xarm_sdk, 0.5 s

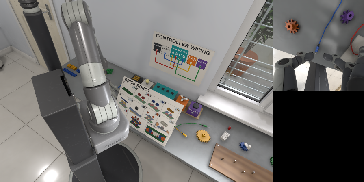R 188 342 70, 0 -1 -100, 74 -68 1, 25, tips 0 -25 158, 30 125 157, 0 23 160, -30 124 157. Base. Camera -70 -451 992, 38 56 -73, 85 -52 5
arm.set_servo_cartesian([187.7, 342.1, 69.6, 179.6, 0.2, 47.4])
arm.set_gripper_position(140)
arm.move_thumb(0.0, -25.1, 157.7)
arm.move_index(30.3, 124.8, 156.7)
arm.move_middle(0.0, 23.2, 160.0)
arm.move_ring(-30.3, 124.3, 157.2)
base.move(0.0, 0.0, 0.0)

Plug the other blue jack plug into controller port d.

arm.set_servo_cartesian([184.5, 340.6, 67.5, 179.7, 0.2, 45.6])
arm.move_thumb(0.0, -25.3, 157.8)
arm.move_index(30.3, 125.9, 156.0)
arm.move_middle(0.0, 23.3, 160.0)
arm.move_ring(-30.3, 124.0, 157.7)
base.move(0.1, 0.1, 0.0)
